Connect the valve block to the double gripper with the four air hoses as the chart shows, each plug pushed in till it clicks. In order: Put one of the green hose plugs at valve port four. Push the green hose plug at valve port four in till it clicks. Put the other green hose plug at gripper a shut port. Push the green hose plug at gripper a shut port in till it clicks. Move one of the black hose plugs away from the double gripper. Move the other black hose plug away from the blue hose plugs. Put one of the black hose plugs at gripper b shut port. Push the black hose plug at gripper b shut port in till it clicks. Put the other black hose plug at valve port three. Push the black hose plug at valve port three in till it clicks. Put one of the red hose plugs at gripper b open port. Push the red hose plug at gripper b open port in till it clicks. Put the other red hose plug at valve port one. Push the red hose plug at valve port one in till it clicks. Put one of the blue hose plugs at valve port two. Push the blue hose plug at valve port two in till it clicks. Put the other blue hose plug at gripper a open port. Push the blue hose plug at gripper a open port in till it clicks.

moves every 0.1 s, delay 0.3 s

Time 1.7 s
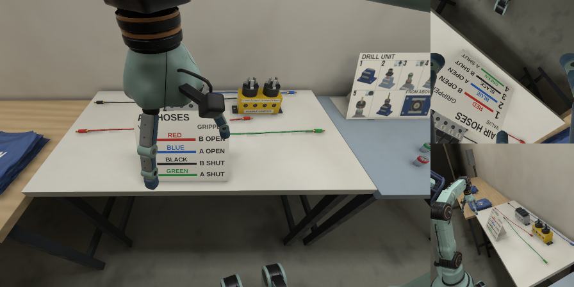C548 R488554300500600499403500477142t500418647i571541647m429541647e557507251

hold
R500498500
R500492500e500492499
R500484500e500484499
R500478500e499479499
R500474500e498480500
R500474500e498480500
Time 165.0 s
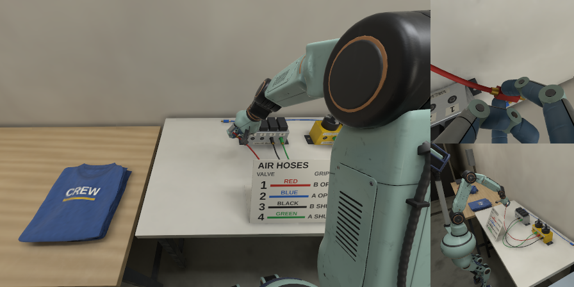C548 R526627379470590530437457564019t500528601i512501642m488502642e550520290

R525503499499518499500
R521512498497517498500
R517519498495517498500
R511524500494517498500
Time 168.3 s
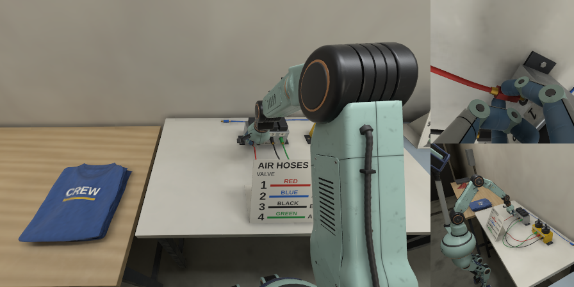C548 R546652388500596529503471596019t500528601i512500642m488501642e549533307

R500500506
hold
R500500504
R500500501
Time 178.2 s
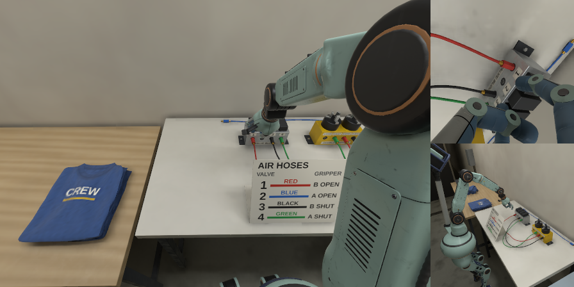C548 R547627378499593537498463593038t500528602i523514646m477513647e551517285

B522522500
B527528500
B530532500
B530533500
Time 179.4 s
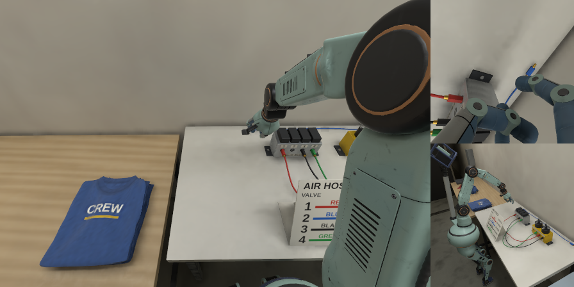C548 R547627378499593537498463593038t500528602i523514646m477513647e551517285

hold
hold
hold
hold
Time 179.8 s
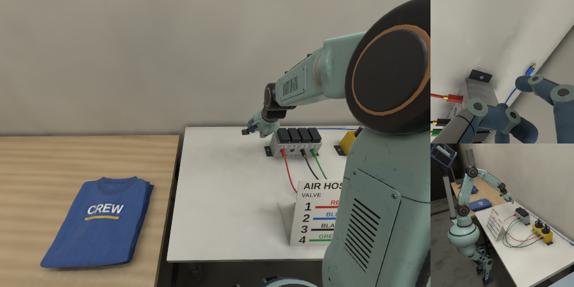C548 R547627378499593537498463593038t500528602i523514646m477513647e550517285

hold
hold
R499504507500498500500
R498508513499495500500
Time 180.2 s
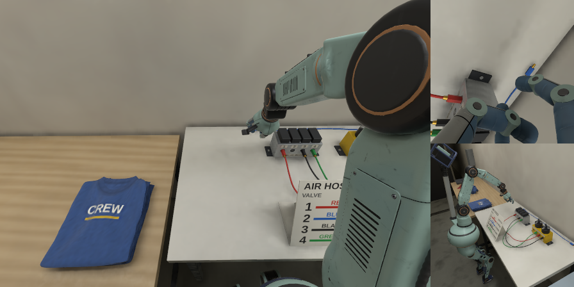C548 R547627378499593537498463593038t500528602i523514646m477513647e551517285

R497510515498490500500
R497509515497485500500
R498508514496482500500
R498508515496482500500
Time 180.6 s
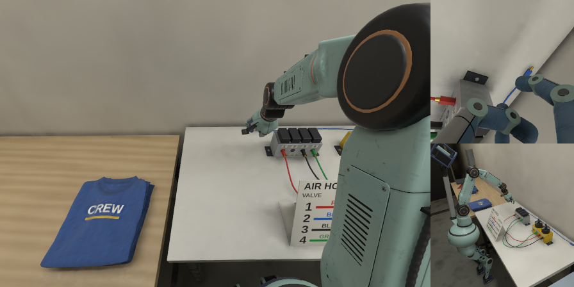C548 R546630382496593535490464593038t500528602i523514646m477513647e551520290

R498509515497482500500
R498509514497482500500
R498509514496482500500
R497509514496482499500
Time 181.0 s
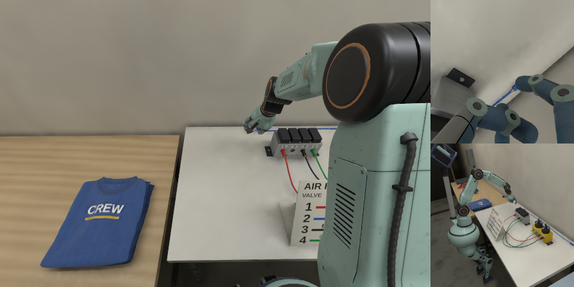C548 R544633388488595528466470589038t500528603i523514646m477513647e552526299

R497509514497482499500
R497510514497482499500
R498510514497483498500
R497510514497482498500
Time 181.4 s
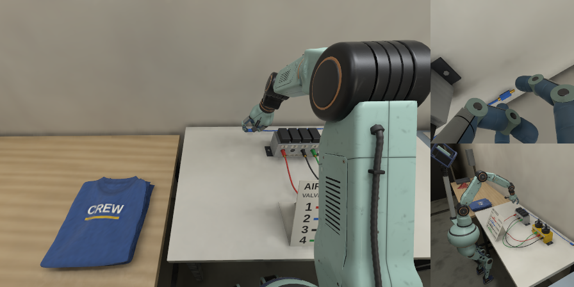C548 R543637394482597518442475578038t500528602i523514646m477513647e553534308

R497510513497482498500
R497511513497483498500
R497511512498483498500
R497511512498482497500
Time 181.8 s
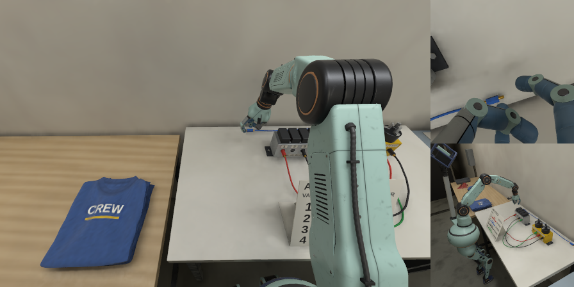C548 R542641400481598509423480560038t500528603i523514646m477513647e553543316

R497512512498482497500
R497513512498482497500
R497513511498482497500
R497513510499483497500
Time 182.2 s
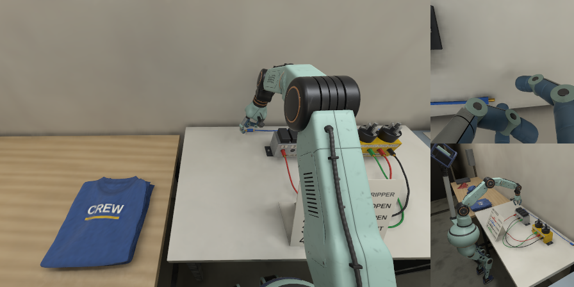C548 R540646405484599500409485538038t500528602i523514646m477513647e552555324

R497513510500490498500
R498511509500496499500
R499507505
hold
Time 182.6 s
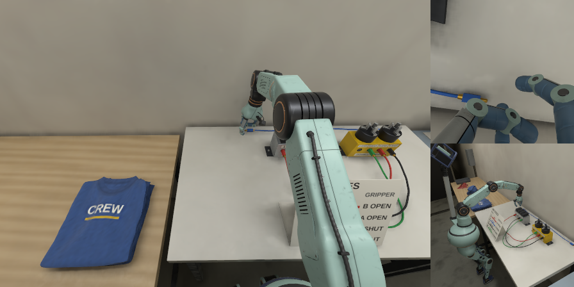C548 R539652409488599495402489517038t500528602i523514646m477513647e550567329

hold
hold
Rm486508500
Rm481511503
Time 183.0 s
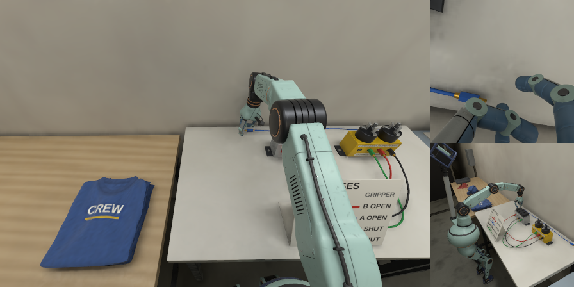C548 R539653411489599495402490516038t500528602i523514646m477513647e550570330

Rm481511502
Rm481511500
Rm484509498
hold
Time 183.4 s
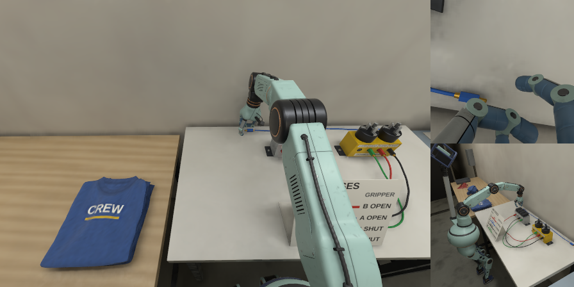C548 R539653411489599495402490516050t500528602i523514646m461522649e550570330

hold
Rm497502499
hold
hold
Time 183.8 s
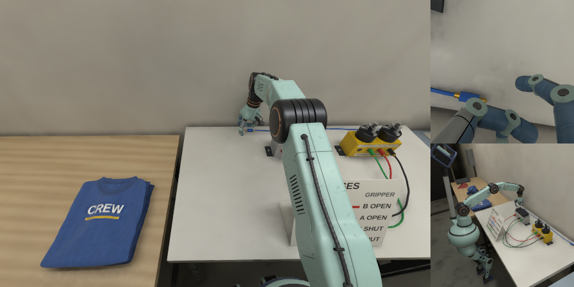C548 R539653411489599495402490516061t500528603i523514646m446531647e550570330

R509502501500499500500
R519505503
R526508504500499500500
R528511504500499500500
R521512503500499500500
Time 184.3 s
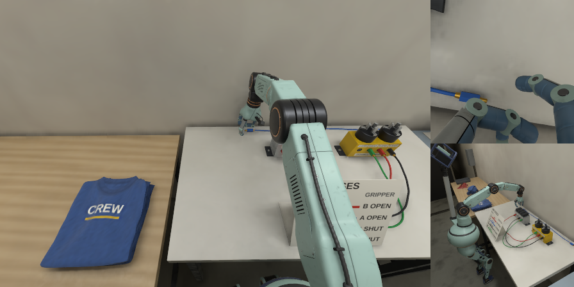C548 R542654411489599495402490515063t500528602i523514646m445532647e552571331

R513513502
R506512501
R502510500
hold
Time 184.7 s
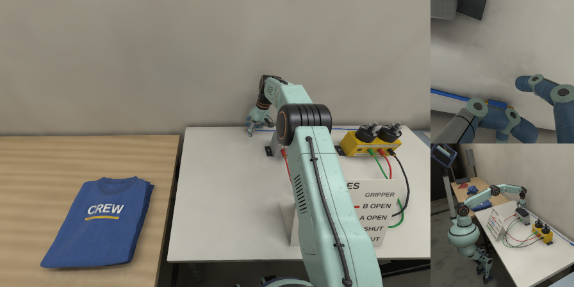C548 R551659413488599494402489514063t500528602i523514646m445532647e556576332

hold
R499500500
hold
Rm508495500
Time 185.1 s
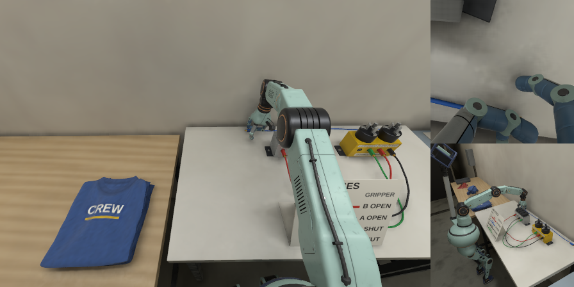C548 R553662413489599495402489514063t500528602i523514646m445532647e557577333

Rm521488500
hold
Rm517490500
Rm514492500
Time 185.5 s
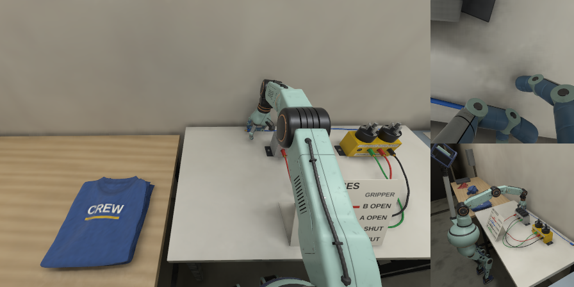C548 R552662413489599495402490514060t500528602i523514646m449530647e557577333

Rm513493500
hold
hold
hold
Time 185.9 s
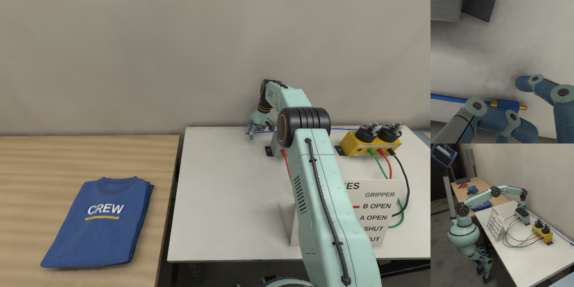C548 R552662413489599495402490514043t500528602i523514646m470517647e557577333

hold
hold
hold
R501500501503503504500
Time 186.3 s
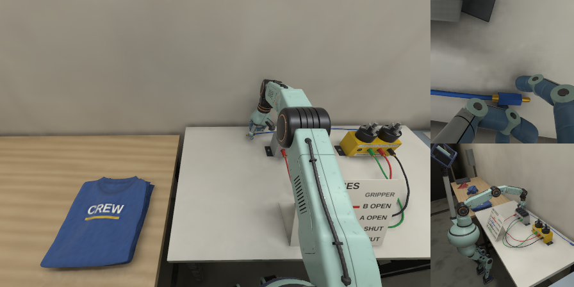C548 R552662413489599495402490514038t500528602i523514646m477514647e557577333

R501500501506506507500
R502499501506507507500
R502500503505506506500
R501502504
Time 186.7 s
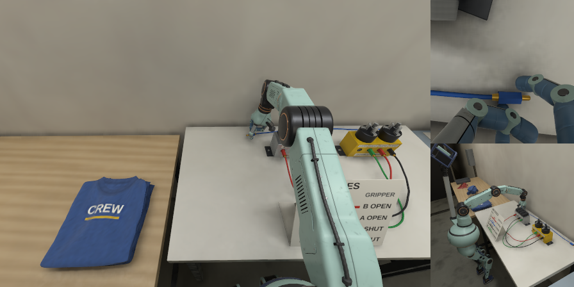C548 R552662413483599500403484518038t500528603i523514646m477514647e558573331

R500503503
R500502502
hold
hold
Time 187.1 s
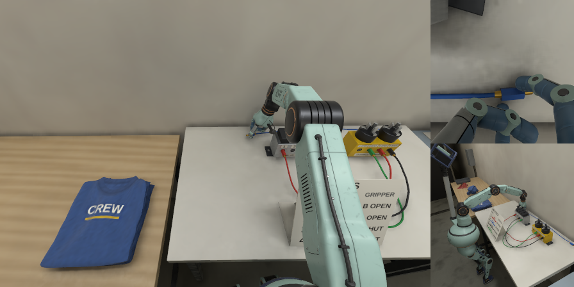C548 R552663415478597505405478522038t500528602i523514646m477514647e560571331

hold
Ri492495500m508495500
Ri487492496m514492495
Ri483490492m517490492
Ri483490491m517490491
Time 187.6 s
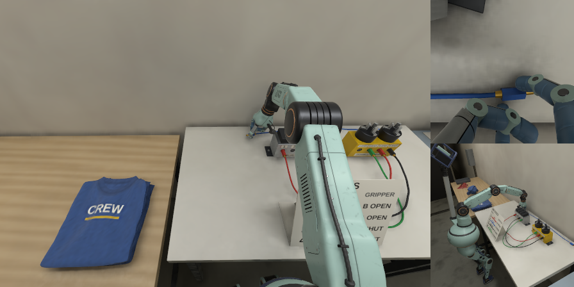C548 R553663415478597505405478522036t500528602i522513647m478513647e560572331

Ri484492490m516491490
Ri483494489m517494489
Ri482496490m517497490
Rm517500491
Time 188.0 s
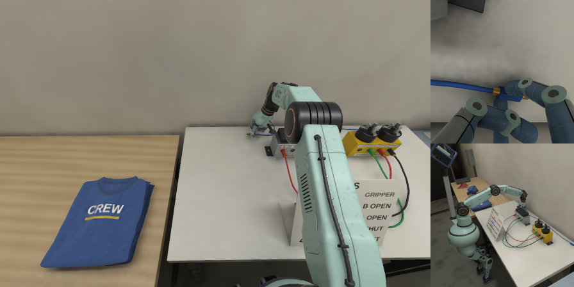C548 R553663415478597505405478522019t500528603i513504643m489502642e560572331

hold
Rt500500498
hold
hold
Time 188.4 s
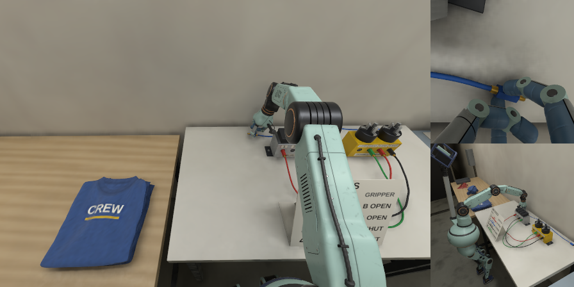C548 R553663415478597505405478522018t500528601i513503642m489500642e560572331

R500496500
R500491500
R500486500
R500482500
R500477500
R500474500
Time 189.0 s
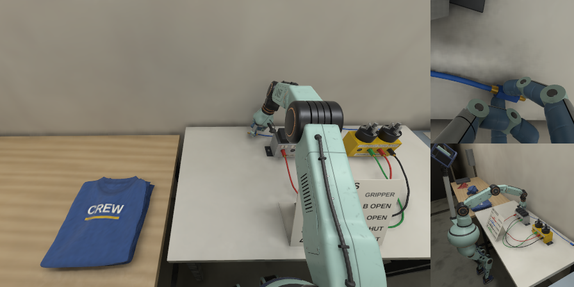C548 R553660415478597505405478522018t500528600i513503642m489500642e560570330

R500483500
hold
hold
hold
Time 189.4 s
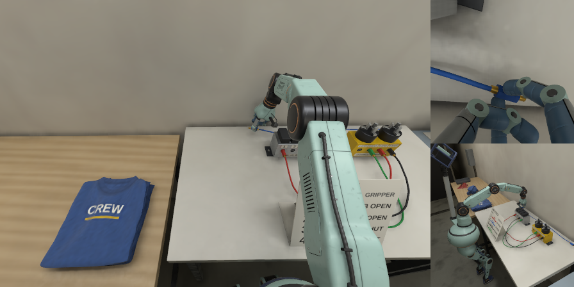C548 R553651415478597505405478522018t500528601i513503642m489500642e560566329

hold
R503491499
R507481498500501500500
R512472497501503502500
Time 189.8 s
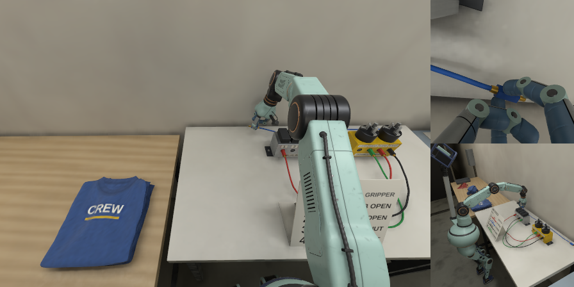C548 R553650415478597505405478522018t500528600i513503642m489500642e560566329

R517465496501505504500
R523460495502507506500
R528457496503509509500
R529457497503510510500
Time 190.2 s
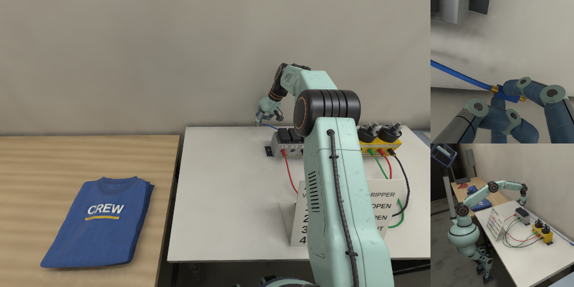C548 R557639414476597507407475526018t500528601i512503642m489500642e562559326

R530456498503510510500
R530456498504510510500
R530457499505510510500
R530457500505510510500
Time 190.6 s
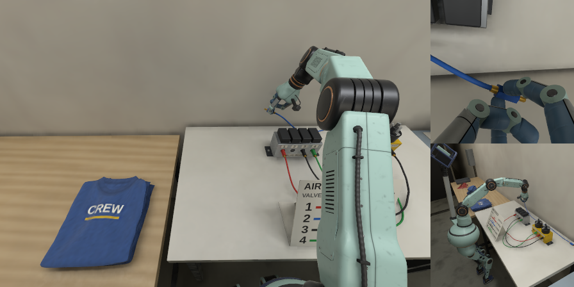C548 R569620413464592516416461537018t500528601i512503642m489500642e571551320

R530457500505511509500
R529457500506510509500
R529456499507510509500
R529457497507510509500
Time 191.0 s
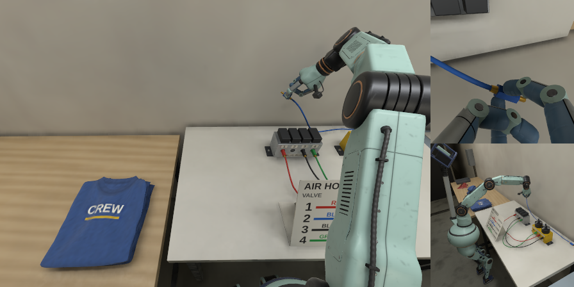C548 R582601413455585528429447546018t500528600i512503642m489500642e579546314

R527457493507510509500
R521461481506511508500
R513465468506511506500
R504471457505510504500
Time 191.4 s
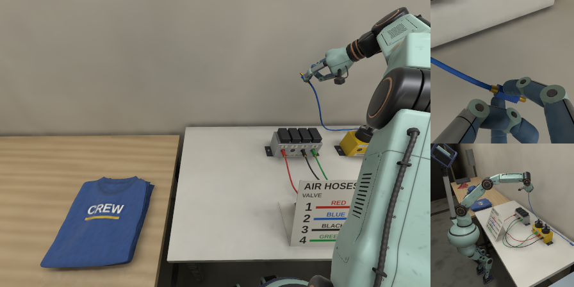C548 R594582412450575544444433549018t500528601i512503642m489500642e585541308

R497479452504510503500
R493484451503510503500
R490486449502510502500
R490491449500509501500
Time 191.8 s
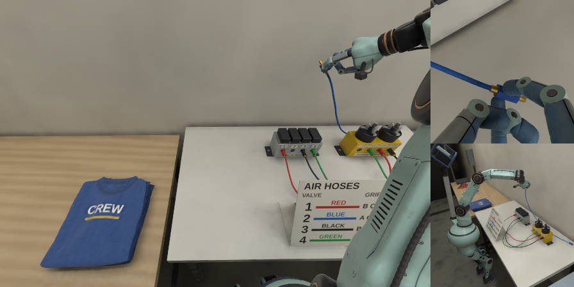C548 R597569396453567557457425551018t500528600i512503642m489500642e578522289

R490499450499509500500
R491516458496510499500
R493532469493510497500
R494545482491510496500
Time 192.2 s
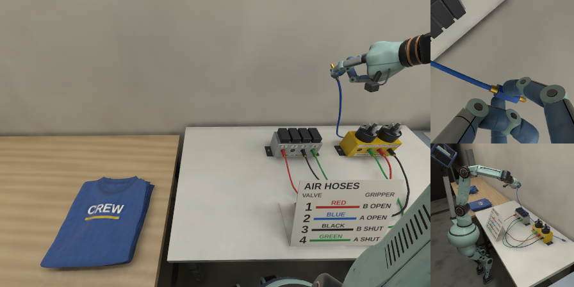C548 R593565374461564566467423555018t500528601i512503642m489500642e564510267

R496550492489510496500
R497553498488510496500
R498552501488510495500
R498551502488510496500
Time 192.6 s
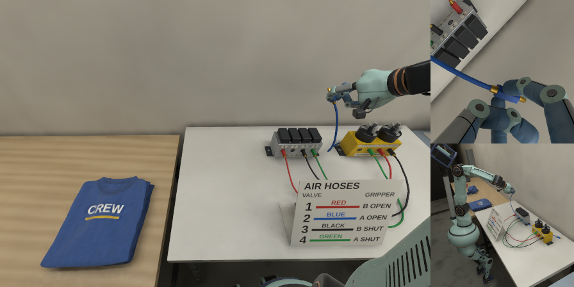C548 R591583365474573563474431568018t500528601i512503642m489500642e558508261

R498552502488510497500
R498552502489510497500
R498552501489510497500
R498552499489510498500
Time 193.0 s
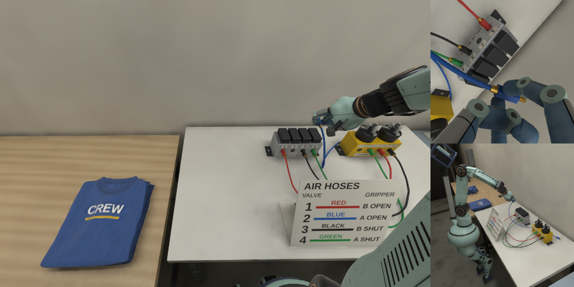C548 R591606365487584552482446582018t500528600i512503642m489500642e561510268

R498551497489510499500
R497551497489509499500
R496549499490508499500
R496542501494505499500
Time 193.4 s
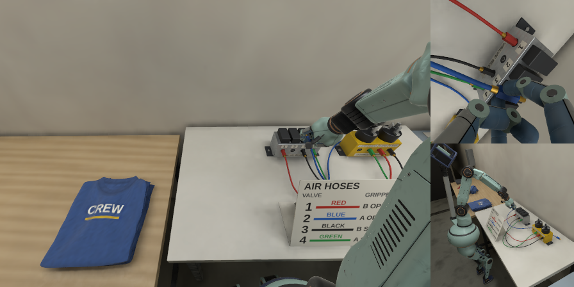C548 R590629365496592539493461592018t500528601i512503642m489500642e564516281

R497533501
R498524500
R499517500500500500500
R499509500
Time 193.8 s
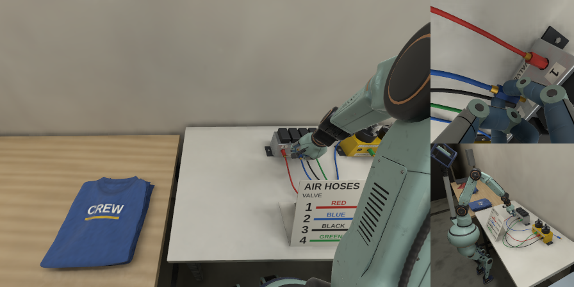C548 R589648364500596530500470596018t500528600i512503642m489500642e567523293

hold
R500500500
hold
hold
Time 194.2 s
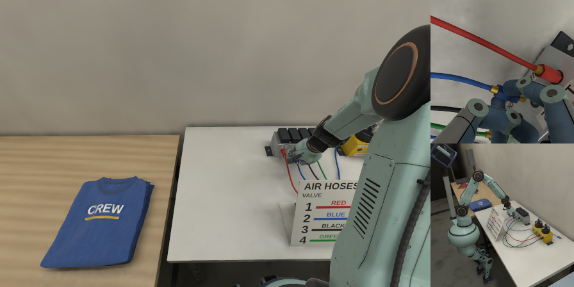C548 R588652364500596530500470596018t500528601i512503642m489500642e567525296

hold
hold
R499500504
R498501507
